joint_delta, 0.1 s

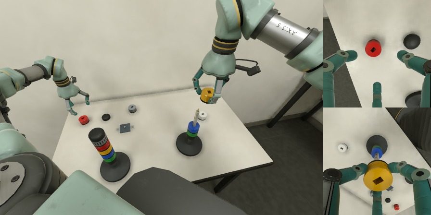R joints 100 0 -76 75 -134 135 61, 490 66 1096, 0 -1 -100, -83 56 0, 43, tips 0 -28 146, 26 15 146, -27 16 146. L joints 85 85 -101 66 -110 91 -73, 349 692 867, -1 -1 -100, 90 -45 0, 81, tips 0 49 146, 42 -24 147, -42 -24 147. Torso joints 358. Base. Head 28 45. Camera 95 39 1395, 62 33 -71, 47 -88 0

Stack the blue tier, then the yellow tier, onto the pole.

R501471501466493495521485t499518492i481490492m522485490 L460489491472545441493501t500500500i500500500m500500500 B500500500
